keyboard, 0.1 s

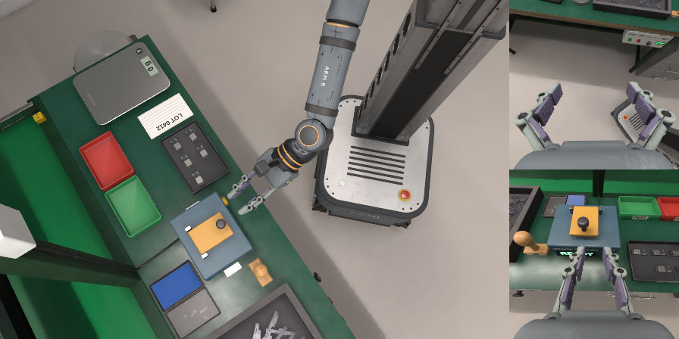R -42 938 220, -67 58 -46, -56 0 83, 31. L 623 788 39, -50 73 -46, -69 -2 72, 106. Camera 1784, -1 95 30, 100 1 0

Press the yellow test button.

R> a3 f11 w6 x31
